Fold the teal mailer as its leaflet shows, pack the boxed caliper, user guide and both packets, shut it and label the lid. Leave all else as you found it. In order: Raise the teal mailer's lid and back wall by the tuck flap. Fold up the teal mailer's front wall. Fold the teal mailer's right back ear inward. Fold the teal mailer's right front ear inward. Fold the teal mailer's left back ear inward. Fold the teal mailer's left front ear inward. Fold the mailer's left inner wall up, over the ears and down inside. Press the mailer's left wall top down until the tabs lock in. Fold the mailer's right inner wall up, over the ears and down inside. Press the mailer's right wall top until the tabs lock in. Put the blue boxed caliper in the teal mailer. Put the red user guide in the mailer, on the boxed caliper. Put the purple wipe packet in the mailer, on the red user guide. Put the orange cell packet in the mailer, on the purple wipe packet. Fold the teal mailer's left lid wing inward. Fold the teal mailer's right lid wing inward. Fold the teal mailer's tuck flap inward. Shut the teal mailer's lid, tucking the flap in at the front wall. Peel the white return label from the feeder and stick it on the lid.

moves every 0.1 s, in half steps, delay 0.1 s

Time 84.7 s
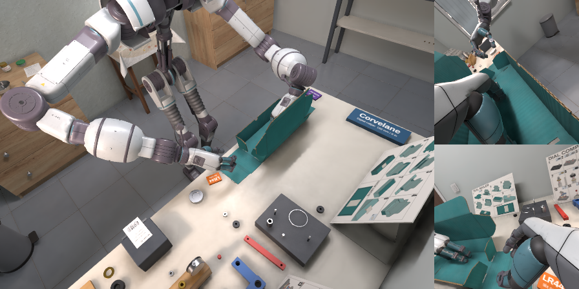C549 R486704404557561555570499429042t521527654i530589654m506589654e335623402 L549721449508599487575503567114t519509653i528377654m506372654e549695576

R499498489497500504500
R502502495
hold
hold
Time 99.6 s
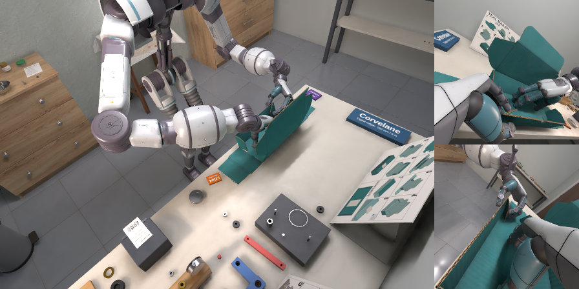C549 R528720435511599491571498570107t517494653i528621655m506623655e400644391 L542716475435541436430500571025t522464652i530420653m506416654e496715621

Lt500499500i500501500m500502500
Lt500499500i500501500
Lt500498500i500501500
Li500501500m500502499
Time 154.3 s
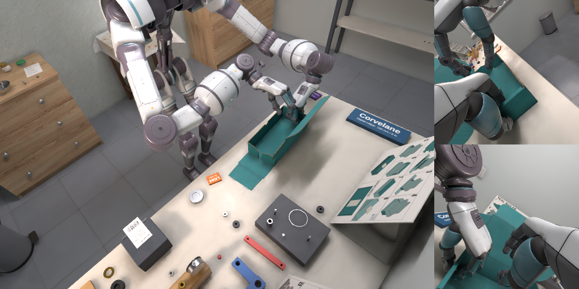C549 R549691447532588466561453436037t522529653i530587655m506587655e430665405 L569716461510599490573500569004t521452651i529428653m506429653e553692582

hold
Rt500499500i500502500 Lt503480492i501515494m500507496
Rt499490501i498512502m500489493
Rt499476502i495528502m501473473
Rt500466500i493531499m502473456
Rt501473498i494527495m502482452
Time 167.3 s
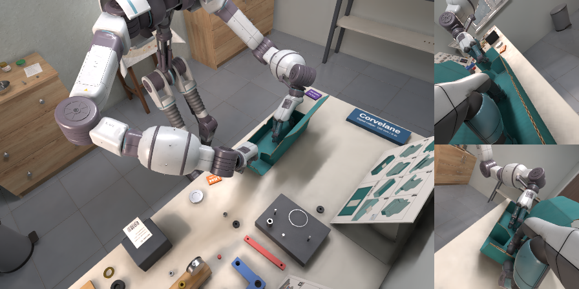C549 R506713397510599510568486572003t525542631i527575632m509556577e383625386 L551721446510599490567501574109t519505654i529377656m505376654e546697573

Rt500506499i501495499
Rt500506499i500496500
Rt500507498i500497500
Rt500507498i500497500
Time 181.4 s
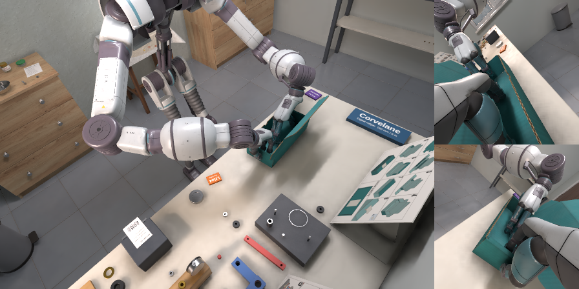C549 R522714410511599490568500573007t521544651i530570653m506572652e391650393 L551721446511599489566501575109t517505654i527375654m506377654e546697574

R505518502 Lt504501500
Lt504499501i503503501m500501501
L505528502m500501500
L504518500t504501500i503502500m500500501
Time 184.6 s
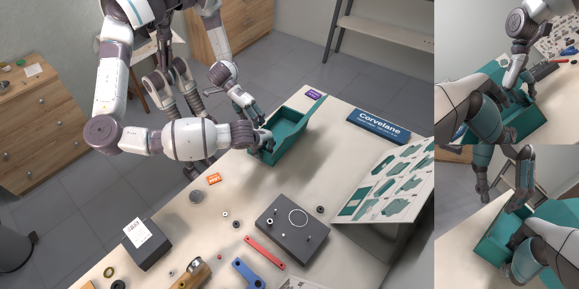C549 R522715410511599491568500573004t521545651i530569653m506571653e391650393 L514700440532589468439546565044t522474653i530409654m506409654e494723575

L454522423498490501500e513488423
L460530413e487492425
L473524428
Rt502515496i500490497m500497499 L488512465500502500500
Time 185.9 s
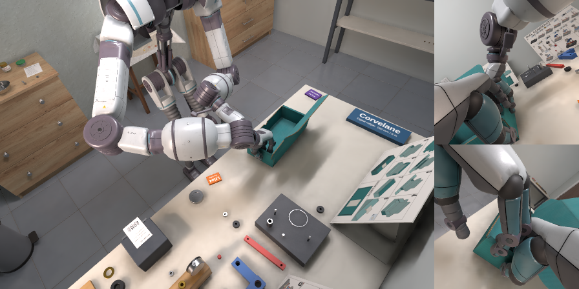C549 R523715411510599491568500573004t521545652i530569654m505571653e391650393 L504705422534588468435547560044t522474653i530409654m505410654e493720556

Rt502512496 L505510504497498499500
Ri499493497 L505510504499498498500
R501516502t502511496m500499499 L504516503500498500500
R500518500t502511497 L504520500m500501500
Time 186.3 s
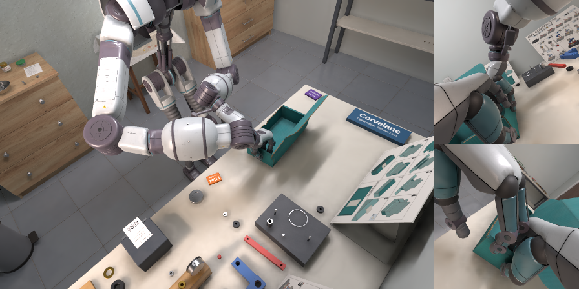C549 R523715410511599491568500573004t521545652i530569653m506571653e391650393 L504706423536587467435549558045t522474653i530409654m505408654e493721558

Ri500493498 L504524500
R502518499 L505528497m501503501
R502518499 L505530497
R502518499 L504534495m501504501
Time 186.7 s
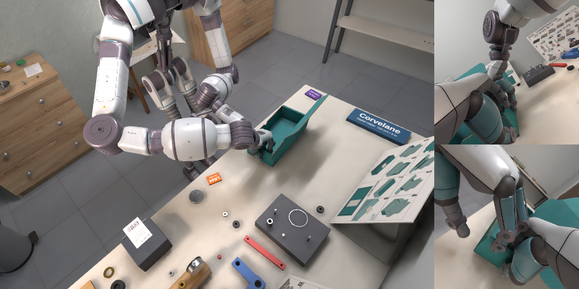C549 R522716411511599490568500573005t521545652i530570654m506571653e391650393 L504707423537587466435550557046t522474653i530409654m506407653e493721560

R501518497 L504538495m500505502
R503518496 L504542495m500506502
Lm500508502e505502504
R502518499 L506540494m500509502
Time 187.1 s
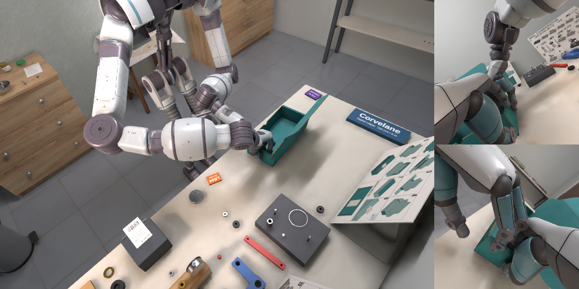C549 R522716411511599490568500573005t521545652i530570654m506571653e391650393 L504708424539585465436552556047t522474653i530409654m506404653e492721561

Lm500511502
Lm500513502
Lm501514502
L510540493m501515501
L510538493m501515501
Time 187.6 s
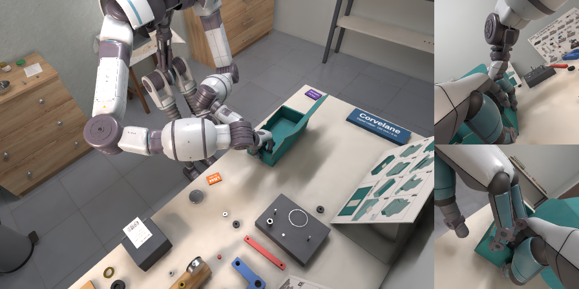C549 R522716411511599490568500573005t520545652i530570654m506571652e391651393 L504708424540585464436553556047t522474653i530409654m506404655e493721561

R503514496t504510497m500499500 L507524492m500516500
R503510496t503508498i500495498 L506506490m500517500
R501508497t501503499i500498499 L504492491m500516498
R502506499t499500500i500501500m500500499 L505476497507500510500e501494477
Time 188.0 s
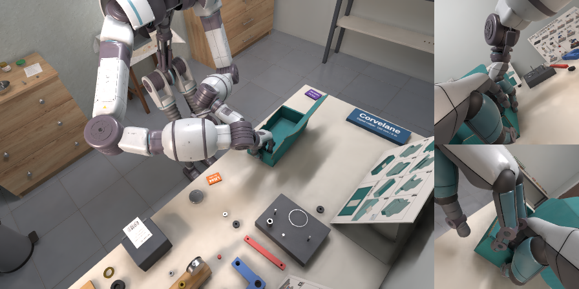C549 R522716411511599491568500573005t521545652i530570654m506572653e391651393 L504707423539586466436551557044t522474653i530409654m505410657e493721560

R502504499t499499500m500501500 L513458520509500513500m501509498e507492480
R500496500 L526444545514502517500m500497499e514492488
R497476504 L544460565516510517500m500490500e541492517
R496454505t500499500i500501500m500501500 L558478573517516514500m500490500e596480544
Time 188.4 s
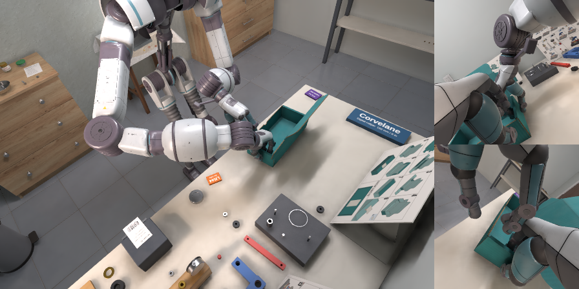C549 R522716410510599491568500573008t520543652i530571654m506573653e391650393 L508698429530591472432541561040t522474653i530409654m506418654e494721557

R494448506500502500500t500495500i500505500m500505500 L561488581517520514500e608476558
R489452506t500497500i500505500m500502500 L562488582517520514500e586476563
R484462509503504501500t501495501i500507501m500505501 L559494580517522516500m500499500e565480567
R481460508502508499500i500504501 L558492573517522514500t500502500i500499500m500498500e565476565
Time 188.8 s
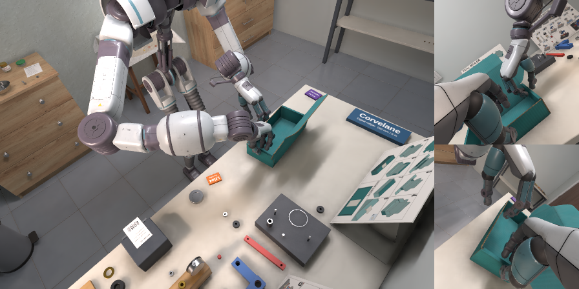C549 R521705412511599490569500573016t520540652i530576654m506576653e388646391 L520695447518596479439527575044t522474653i530409654m506410655e513717568

R474474511502512499500t501493501i500506500m500507501 L562498573515524510500t500505500i500496500m500495500
R467482515504514498500t500497500i500502500m500503501 L569500574514526509500t500502500i500499500m500498500
R463486515503516496500t500495500i500504500m500505501 L575498576513530507500t500504500i500497500m500497500
R458488516504518495500t500499500i500501500m500501500 L575498576512532505500t500501500i500499500m500499500
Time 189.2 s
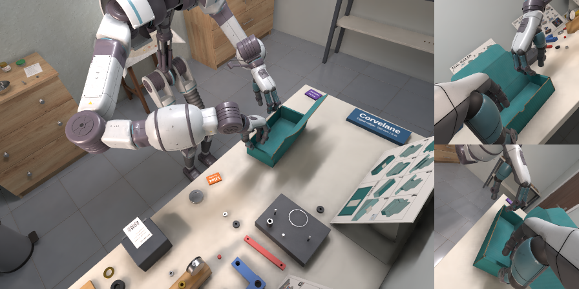C549 R515698414511599491575498566027t521534653i530582655m506582654e381642391 L534694463508599487453515587050t522477653i530407655m506406655e527711584

R457490516504520495500i500501500 L574502574509532504500t500505500i500495500m500496500
R457492516504520495500t500501500i500499500m500498500 L575504571509532504500t500501500i500499500m500499500
R457492516504518495500t501503500i500498500m500499500e443478508 L575504568510532506500t500504500i500496500m500496500
R456490515503518496500t500501500i500499500 L575502568512532505500t500501500i500499500m500499500
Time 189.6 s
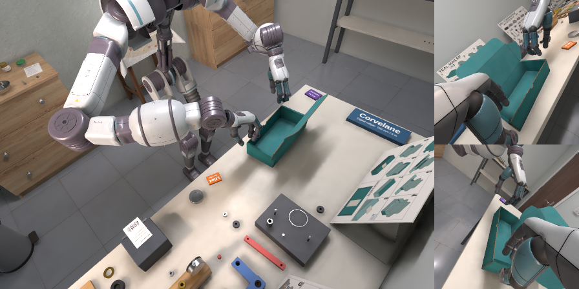C549 R506695418514599491584493554028t521533653i530582655m506582654e368640393 L549694479503600493476508597057t521480653i530404655m506404655e541699605

R460492515503520496500t500502500i500499500 L576502570511532503500t500504500i500496500m500496500
R465494514504520495500t501507499i500495499m500497500 L572502566509530504500t500507500i500493500m500493500
R478498510t501500500i500499500m499500500 L545504542505518504500t500510500i500490500m500490500
Rt500505499i500496499m500498499 L517504516t500511500i500489500m500489500
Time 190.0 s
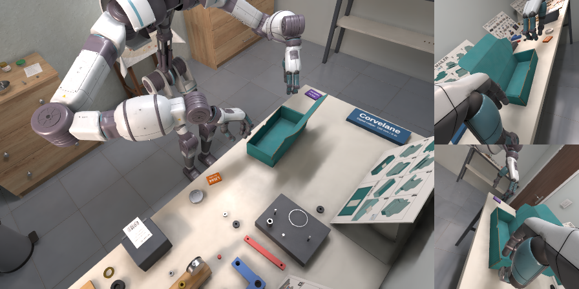C549 R498693421515598492590489541021t522538653i530579654m506581654e356635395 L564693493500600499498501600069t521486653i530397655m506397655e550685621

R499504498t499497501i500502501m500500501 Lt500511500i500490500m500490500
Rm500500501 L501504497502500499500t500510500i500491500m500490500
Li500494500
Ri500501500
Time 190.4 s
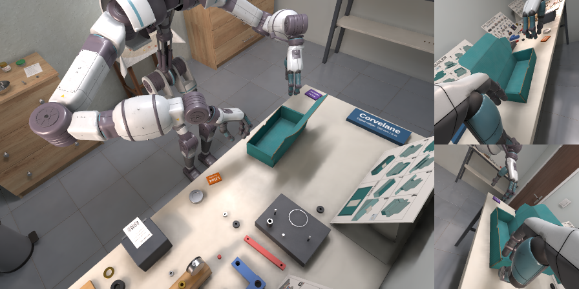C549 R497693421515598492590489542023t521536653i530580655m506581655e355635395 L564694494500600500499500600096t521500653i530384655m506384655e551683623

hold
R498500501
R496500502 L498500501
R496500502
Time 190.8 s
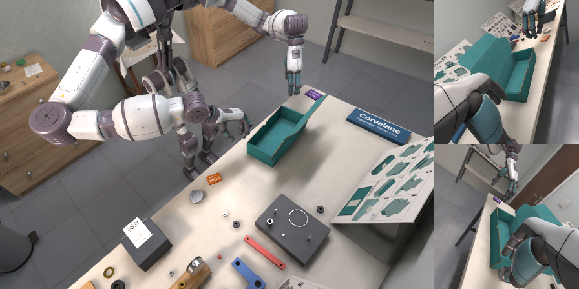C549 R497693421515598492590489542024t521536653i530581655m506581655e355635395 L564694494500600500499500600099t521502653i530383655m506382655e551683623

hold
hold
hold
B502500501
B510497506
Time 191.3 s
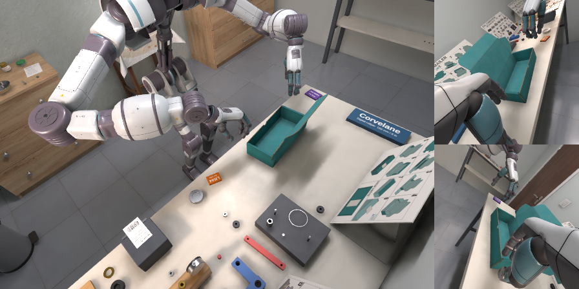C549 R497693421515598492590489542024t521536653i530581655m506581655e355634395 L564694494500600500499500600099t521502653i530383655m506382655e551683623

B523493513
B533491518
B532491517
B519494510
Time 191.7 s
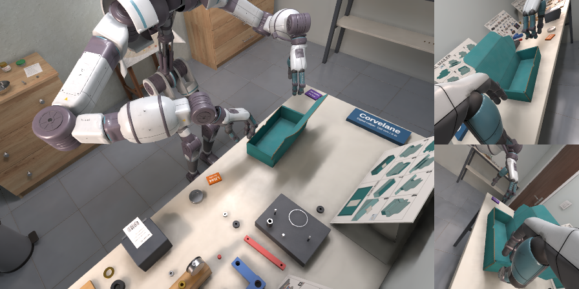C549 R505693417516598492589489545024t521536653i530581655m506581655e364634386 L570693492500600499496501600099t521502653i530383655m506382655e553683620

hold
L488490516
hold
hold
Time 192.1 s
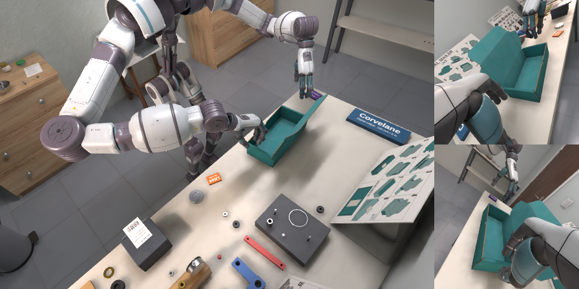C549 R510693413516599493588489546024t521536653i530581655m506581655e370634380 L574694489500600500494500600099t521502653i530382655m506382655e554683617

hold
hold
hold
hold
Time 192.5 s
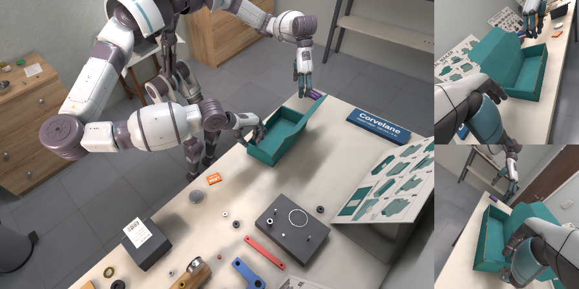C549 R511694413516599493588489546024t521536653i530581655m506581655e369634380 L574694489500600500494500600099t521502653i530382655m506382655e554683618

hold
hold
Lt500501500i499499500m500503499
Lt500504500i497495500m500525494
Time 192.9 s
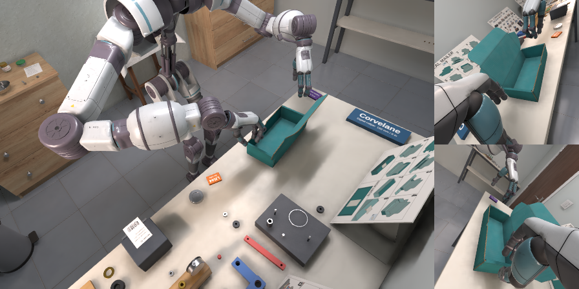C549 R510693414516598492588489546024t521536653i530581655m506581655e369634380 L574694490500600500494500600099t521502653i530382655m506382655e554683618

Lt500508499i494491499m501548476
Lt500510499i493491498m502551454
Li495494498m502534453
hold
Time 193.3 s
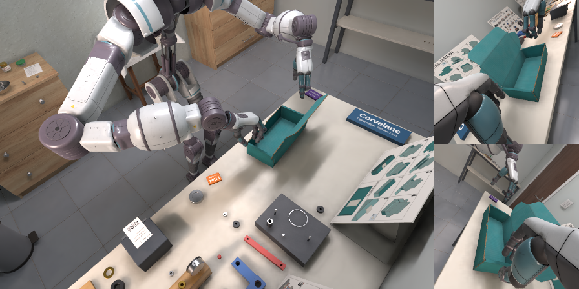C549 R510693413516598493588489546024t521536653i530581655m506581655e369634380 L574694490500600500494500600087t521510653i524373654m507431628e554683617

Lt501501500
Lm500502492
hold
hold
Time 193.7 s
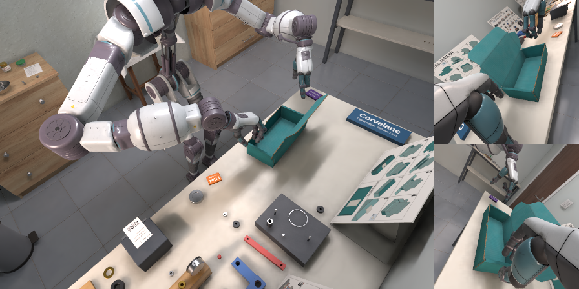C549 R510693413516598493588489546024t521536653i530581655m506581655e369634380 L574694489500600500494500600086t522514652i522371653m508445597e554683617

hold
hold
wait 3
L543498495499512498500t500498501i500504502
L584496491497524495500t499496501i500506502
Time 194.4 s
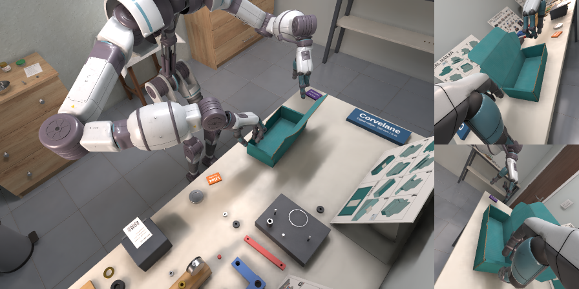C549 R510693413516598493588489546024t521536653i530581655m506581655e369634380 L574694490500600500494500600085t522514652i522371653m508446593e554683617

L606496491497528495500t500496501i500508502
L603500490499530494500t500494501i500507501
L600502483499530494500t500495500i500506500
L594504472497528495500t500496500e534492436
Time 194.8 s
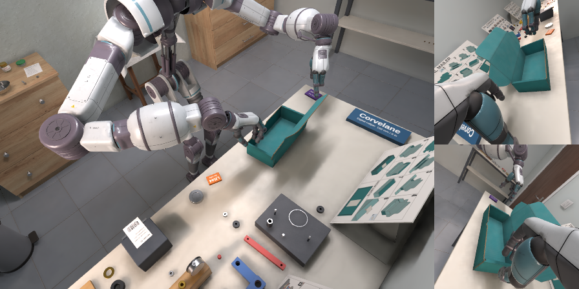C549 R510693413516598492588489546024t521536653i530581655m506581655e370634380 L594693487503600498514502599076t522509653i522380655m508446593e561678612

L586510456496528493500e531496422
L577514445498528492500e532494412
L575510437498528492500t500499499
L574508435499528494500t500499500i500501500
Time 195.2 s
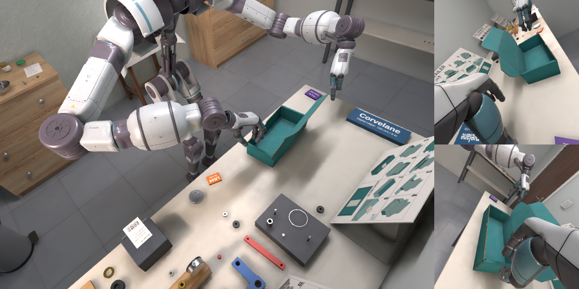C549 R510693413516598492588489546024t521536653i530581655m506581655e369634380 L613695479507600495535503593070t522505653i522383655m508446593e569676596

L573506433498528492500t500497500i500499500
L571506433498528492500i500499500
L572508432498528492500
L578510431498528492500
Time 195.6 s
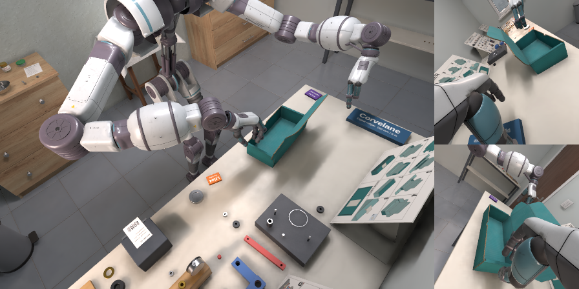C549 R510693413516598492588490546024t521536653i530581655m506581655e370634380 L629697465509599491555503583067t522502653i522382655m508446593e576671573

L575518437498524492500
L565524444498520492500
L550536457501512493500
L538546468502506495500
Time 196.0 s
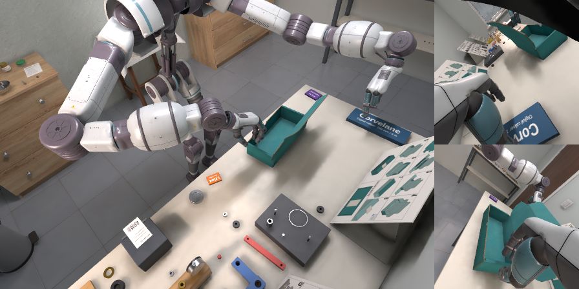C549 R510693413516598492588490546024t521536653i530581655m506581655e370634380 L644701451510599487570502571067t522501653i522382655m508446593e580658548

L532558478
L528556480
L517536489
hold
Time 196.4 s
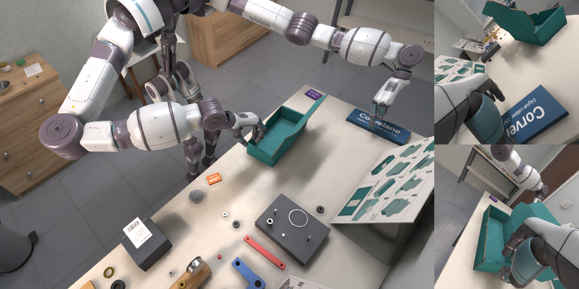C549 R510693413516598492588489546024t521536653i530581655m506581655e369634380 L652712445511599487572501569067t522501653i522382655m508446593e580650533

hold
L501500502
hold
hold
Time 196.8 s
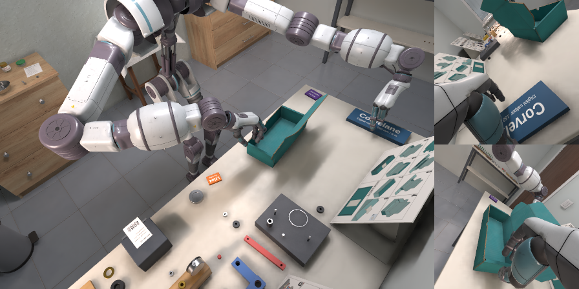C549 R510693414516598493588489546024t521536653i530581655m506581655e369634380 L652713445512598487572500569067t522501653i522382655m508446593e580649531

hold
hold
hold
L502500499
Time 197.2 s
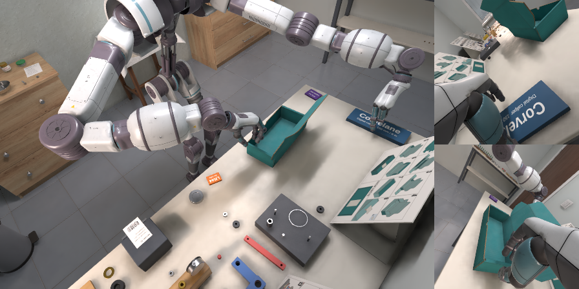C549 R510693413516598493588489546024t521536653i530581655m506581655e369634380 L652713445512598487572500570067t522501653i522382655m508446593e580649531

hold
hold
hold
L497516499
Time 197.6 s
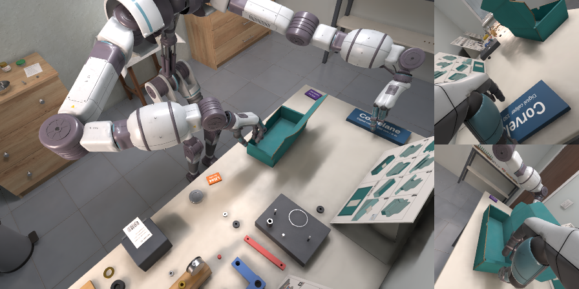C549 R510693413516598493588489546024t521536653i530581655m506581655e369634380 L653713444512598487572500570067t522501653i522382655m508446593e580649531

L496532500
L496538497
L500528496
L500514496
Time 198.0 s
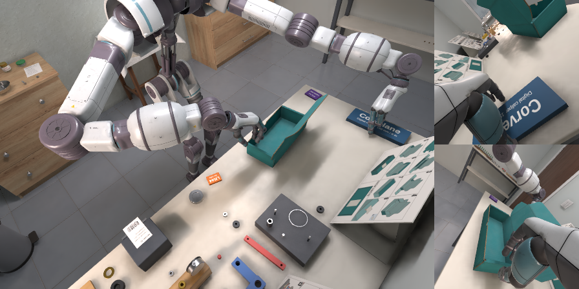C549 R510693414516598493588489546024t521536653i530581655m506581655e369635380 L652719444512598487572500570067t522501653i522382655m508446593e579649529

hold
hold
Lt500498500i500502500
Lt500494500i500506500
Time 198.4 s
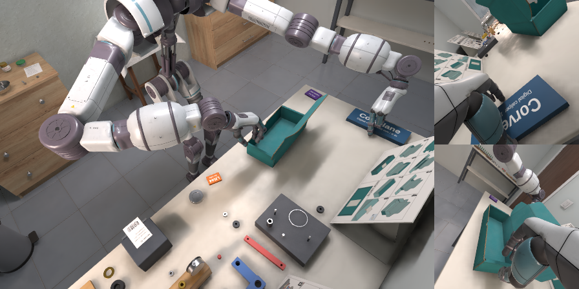C549 R510693413516598493588489546024t521536653i530581655m506581655e369634380 L652720444512598487572500570067t522501653i522382655m508446593e578649528

L500502500t500491500i500509500
Lt500490500i500510500
Lt500496500i500505500
Lt499500500i500501500
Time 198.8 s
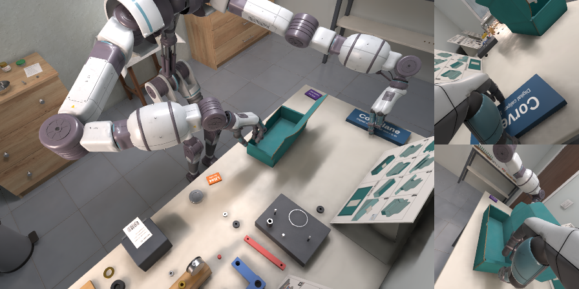C549 R510693413516598493588489546024t521536653i530581655m506581655e369634380 L652721444512598487572500570055t522494653i522391654m508446593e578649528

Lt500492500i501509500m500500498
Lt500481500i501518500m501501496
Lt501475499i502525499
Lm500500496
Lt501474498i502526498m500500496
Li502525498m500500496
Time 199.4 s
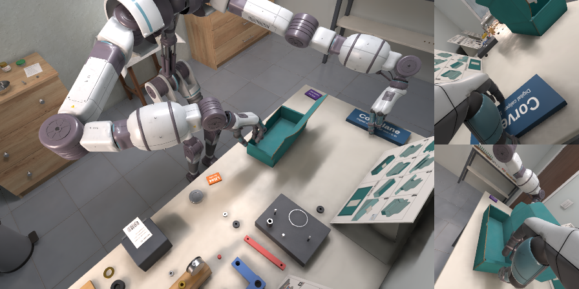C549 R510693413516598493588489546024t521536653i530581655m506581655e369634380 L652721444512598487572500570051t521492653i522393655m509447589e578649528

Lt502474498m500500496
hold
Lm500500496
L500496500
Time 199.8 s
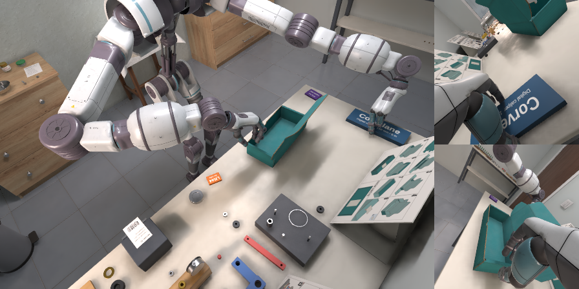C549 R510693413516598493588489546024t521536653i530581655m506581655e369634380 L652721444512598487572500570051t521491653i521393655m509446584e578649528

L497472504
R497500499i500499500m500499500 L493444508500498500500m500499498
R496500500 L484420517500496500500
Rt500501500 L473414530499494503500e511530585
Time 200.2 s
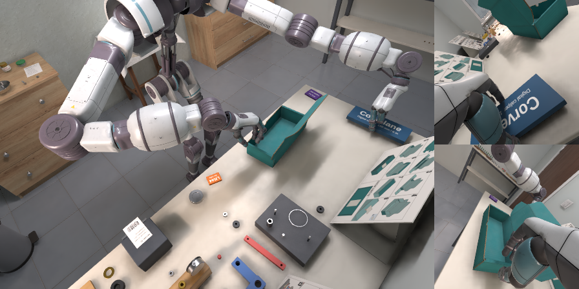C549 R510693413516598493588489546024t521536653i530581655m506581655e369634380 L651715445513598488571500570051t522491653i521393655m509446580e579652533

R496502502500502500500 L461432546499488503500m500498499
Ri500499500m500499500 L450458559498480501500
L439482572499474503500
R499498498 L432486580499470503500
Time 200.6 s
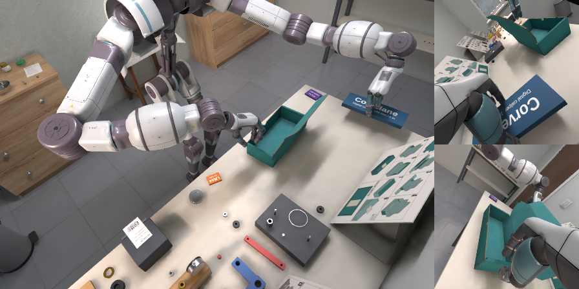C549 R509694413516598493588489545022t521536653i530580655m506580655e368634381 L643700454514598489564499576052t522491653i521393655m509444579e580662555

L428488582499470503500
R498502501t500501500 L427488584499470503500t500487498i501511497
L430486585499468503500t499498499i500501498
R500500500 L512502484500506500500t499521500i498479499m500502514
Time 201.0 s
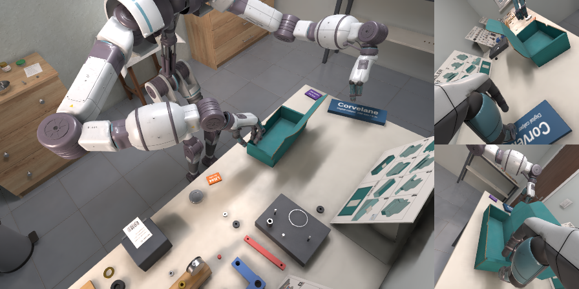C549 R509694413516598493588489545022t521537653i530579655m506579655e368634381 L628697471517598493546499589015t523466652i523418652m509444579e574673583

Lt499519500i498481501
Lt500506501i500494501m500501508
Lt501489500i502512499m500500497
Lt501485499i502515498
